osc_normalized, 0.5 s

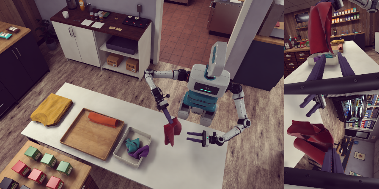R 585 -194 440, 59 68 -43, 28 33 90, 3. L 526 -36 221, 16 -99 -2, -99 -16 0, 41. Base. Camera 1398 -112 1721, -59 -23 -77, -36 93 -1

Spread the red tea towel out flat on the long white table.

[0.000, 0.000, 0.000, 0.000, 0.000, 0.000, 1.00, 0.000, 0.000, 0.000, 0.000, 0.000, 0.000, 0.36, 0.000, 0.000, 0.000]
